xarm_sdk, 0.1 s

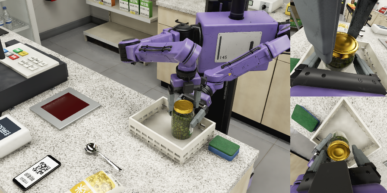R 493 -306 143, 0 0 -100, 12 -99 0, 84. L 491 -308 83, 62 -68 -39, -74 -67 0, 94. Camera 1414 -503 815, -82 5 -56, 7 100 -1
right.set_servo_cartesian([492.9, -306.4, 142.7, 179.9, -0.1, 7.0])
right.set_gripper_position(762)
left.set_servo_cartesian([491.3, -308.4, 83.0, 179.6, -66.8, -47.5])
left.set_gripper_position(850)

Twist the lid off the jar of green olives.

right.set_servo_cartesian([493.0, -306.7, 142.5, 179.9, -0.1, 7.0])
right.set_gripper_position(400)
left.set_servo_cartesian([491.5, -308.6, 82.8, 179.6, -66.9, -47.4])
left.set_gripper_position(488)
